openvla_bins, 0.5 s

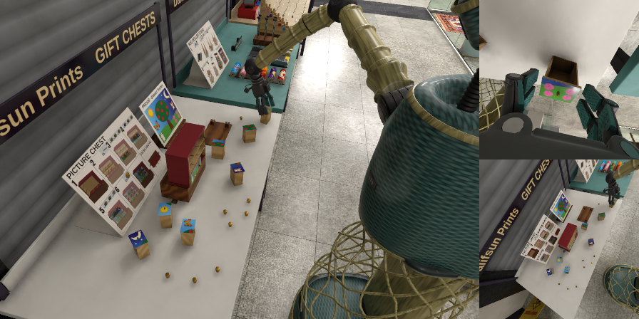R 143 -270 1690, 33 82 47, 44 -58 69, 80. Base. Camera 987, 5 -75 -66

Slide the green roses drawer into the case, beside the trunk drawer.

127 129 126 128 128 128 182 128 128 128
